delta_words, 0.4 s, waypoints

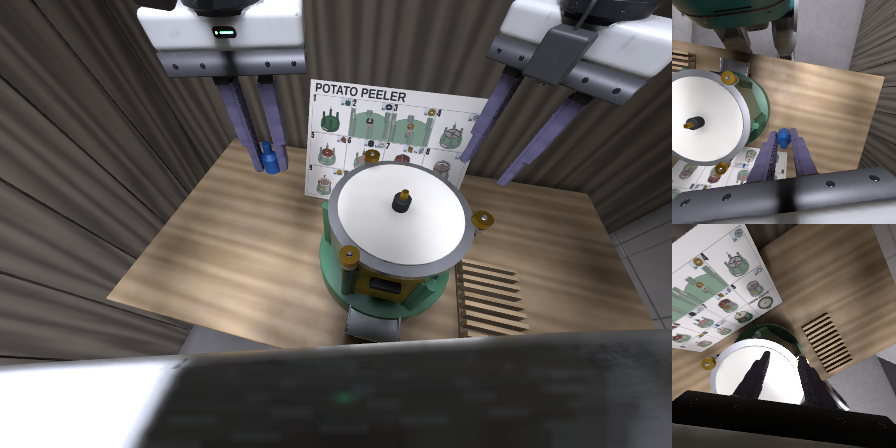R 222 221 256, 0 100 0, 61 0 -79, 50. L -94 216 258, 0 100 0, -100 0 -7, 23. Base. Head -3 56. Camera 522, 0 83 56, 100 0 0

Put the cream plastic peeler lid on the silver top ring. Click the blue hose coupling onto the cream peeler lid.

R right 77 down 2 away 16 ccw 25 L right 75 up 2 near 9 tipaway 0 close 23 E500500
